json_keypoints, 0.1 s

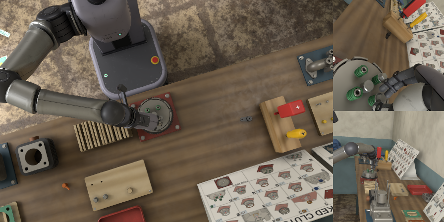R 454 33 116, 0 -1 -100, 48 88 -1, 17, tips 13 25 105, 20 54 106, 5 54 106, -8 34 55. Base. Camera 548 61 1122, -11 3 -99, 31 95 0
{"arm": {"points": [454.2, 34.7, 236.2, 445.1, 17.1, 116.4, 462.9, 49.6, 116.1], "thumb": [12.9, 24.6, 104.7], "index": [19.6, 54.3, 105.7], "middle": [5.3, 54.3, 105.8], "ring": [-8.1, 33.8, 55.0]}, "base": [0.0, 0.0, 0.000]}

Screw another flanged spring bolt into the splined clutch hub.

{"arm": {"points": [454.2, 32.6, 235.7, 455.9, 14.0, 115.7, 453.5, 51.1, 115.7], "thumb": [13.0, 24.7, 104.7], "index": [19.7, 54.8, 105.7], "middle": [5.4, 54.2, 105.8], "ring": [-8.2, 33.8, 55.1]}, "base": [0.0, 0.1, 0.000]}
